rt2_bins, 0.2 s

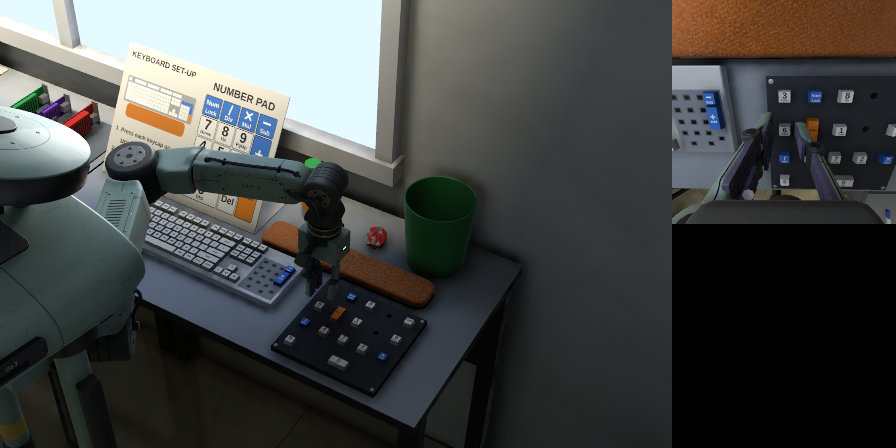R 669 -82 857, 0 2 -100, 17 -98 -2, 28. Base. Camera -333 -977 2169, 57 50 -65, 66 -75 1

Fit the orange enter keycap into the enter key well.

0 125 104 120 127 127 129 196 128 128 128
